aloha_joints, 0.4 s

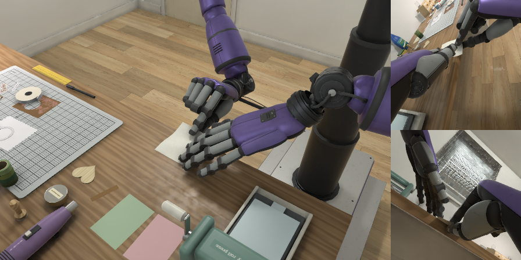R joints -14 40 -57 93 -112 -77 136, 468 -339 761, 93 -1 -37, 37 0 93, 0, tips 26 69 219, 29 92 220, 11 79 110, -18 75 98, -39 73 89. L joints 35 15 -82 102 18 -58 27, 477 -147 728, 4 0 -100, -51 86 -2, 51, tips 97 -182 130, 47 -251 170, 8 -268 178, -31 -254 170, -70 -213 152. Torso joints 606. Camera 1086 92 1438, -61 -43 -67, -58 82 1
[0.617, 0.266, -1.429, 1.779, 0.309, -1.005, 0.470, 0.31, 0.097, -0.182, 0.130, 0.047, -0.251, 0.170, 0.008, -0.268, 0.178, -0.031, -0.254, 0.170, -0.070, -0.213, 0.152, -0.237, 0.697, -0.996, 1.620, -1.958, -1.352, 2.372, 0.00, 0.026, 0.069, 0.219, 0.029, 0.092, 0.220, 0.011, 0.079, 0.110, -0.018, 0.075, 0.098, -0.039, 0.073, 0.089, 0.606]

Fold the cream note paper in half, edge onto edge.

[0.579, 0.255, -1.377, 1.768, 0.323, -1.024, 0.389, 0.30, 0.097, -0.182, 0.130, 0.047, -0.251, 0.170, 0.008, -0.265, 0.182, -0.031, -0.253, 0.170, -0.070, -0.215, 0.149, -0.256, 0.710, -0.981, 1.681, -1.891, -1.315, 2.360, 0.00, 0.028, 0.086, 0.213, 0.032, 0.074, 0.214, 0.011, 0.078, 0.110, -0.018, 0.075, 0.098, -0.038, 0.072, 0.089, 0.606]
